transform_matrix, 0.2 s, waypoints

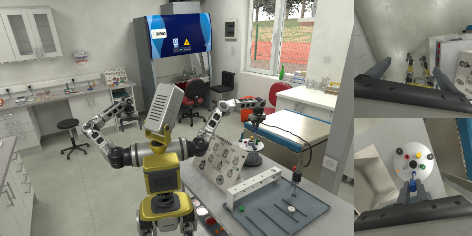R 330 -686 295, 14 2 -99, 19 -98 0, 18. L 407 165 372, 0 0 -100, 0 -100 0, 110. Base. Camera -980 8 1004, 92 -10 -39, -14 -99 -7
right matrix: 0.973 0.187 0.137 0.330 0.185 -0.982 0.023 -0.686 0.139 0.004 -0.990 0.295; gripper: 0.018
left matrix: 1.000 0.002 0.000 0.407 0.002 -1.000 -0.001 0.165 0.000 0.001 -1.000 0.372; gripper: 0.110
base: 0.000 0.000 0.000

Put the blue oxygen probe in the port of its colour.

right matrix: 0.973 0.186 0.137 0.330 0.185 -0.983 0.022 -0.685 0.138 0.003 -0.990 0.289; gripper: 0.000
left matrix: 1.000 0.002 0.000 0.407 0.002 -1.000 -0.001 0.165 0.000 0.001 -1.000 0.373
